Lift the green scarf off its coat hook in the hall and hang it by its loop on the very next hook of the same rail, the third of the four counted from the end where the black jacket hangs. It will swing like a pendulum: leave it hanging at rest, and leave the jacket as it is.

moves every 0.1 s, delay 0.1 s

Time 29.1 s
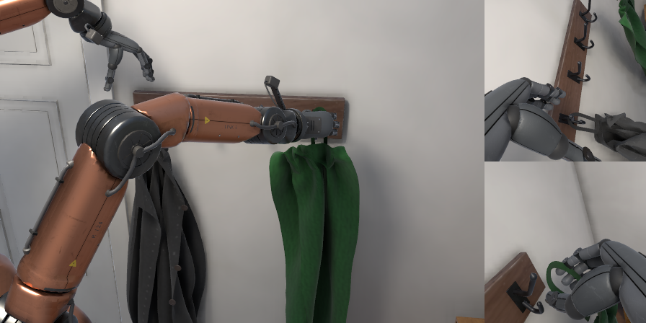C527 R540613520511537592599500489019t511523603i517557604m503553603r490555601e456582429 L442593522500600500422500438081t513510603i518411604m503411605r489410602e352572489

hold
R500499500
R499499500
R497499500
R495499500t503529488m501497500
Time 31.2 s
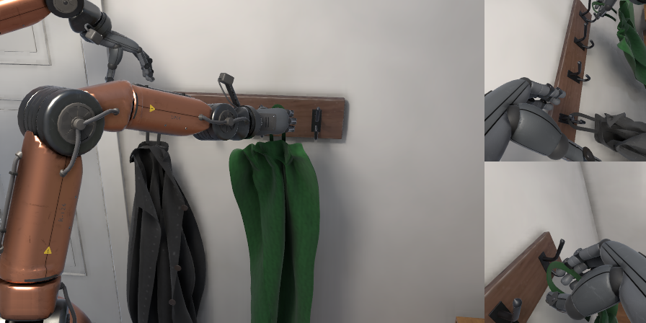C527 R517613524511537592599500489019t510523603i517557604m504552603r490555601e433576433 L442593522500600500422500438081t513510603i518411604m503411605r489410602e352572489

R488499501
R490499501
R491499501
R492500501
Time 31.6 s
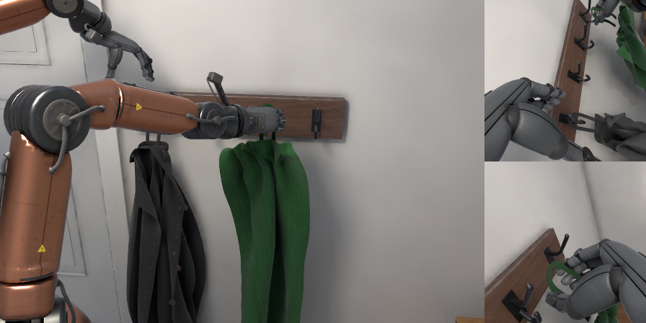C527 R512612524511537592599500489019t510523603i517557604m504552603r490555601e429576433 L442593522500600500422500438081t513510603i518411604m503411605r489410602e352572489

R494500501
R496499501
R497499501
R498499500
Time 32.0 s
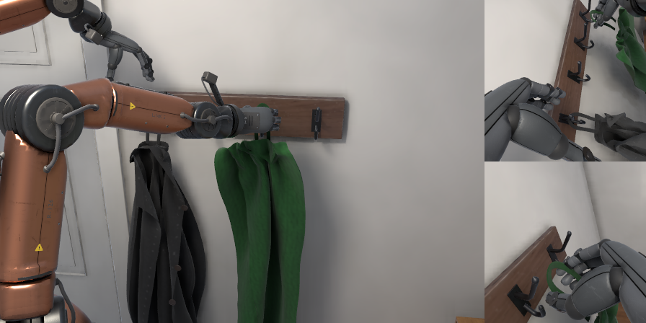C527 R510613525511537592599500489019t510523603i517557604m504552603r490555601e427576434 L442593522500600500422500438081t513510603i518411604m503411605r489410602e352572489

hold
hold
R499499500
hold
